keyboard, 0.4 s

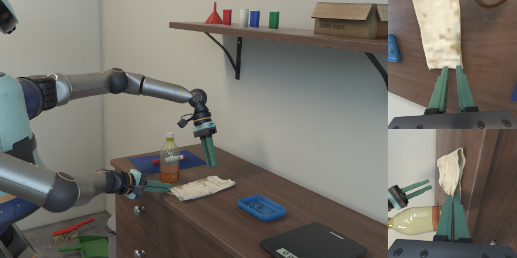R -65 564 1291, 79 30 54, -24 95 -18, 2. L 78 526 1421, 24 91 -34, -56 41 72, 14. Camera 581, 1 28 96, 100 -3 0

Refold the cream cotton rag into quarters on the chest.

R> x2 L> a19 r6 s44 i10 j7 z26
